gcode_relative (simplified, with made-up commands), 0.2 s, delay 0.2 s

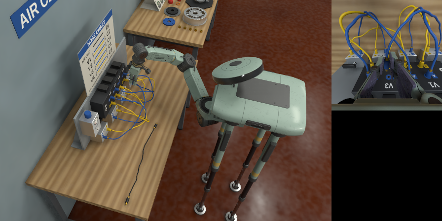R 709 -46 249, 20 -1 -98, 4 100 0, 15. Base. Camera 216 1169 1528, 15 -63 -76, -96 -28 4

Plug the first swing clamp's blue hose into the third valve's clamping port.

G91 G1 X5.9 Y-0.6 Z-3.9 A0.5 B0.2 C0.6 S0.0
